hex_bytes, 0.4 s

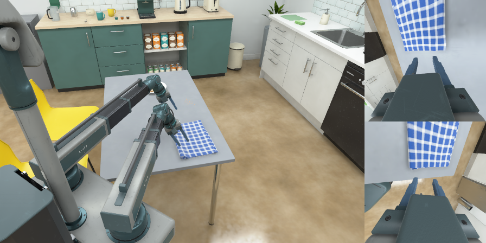R 6 896 1032, 43 90 9, 87 -44 21, 40. L -61 897 1337, 43 90 9, -88 44 -19, 40. Camera 1763, 0 59 80, 100 0 0

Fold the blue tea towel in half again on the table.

done
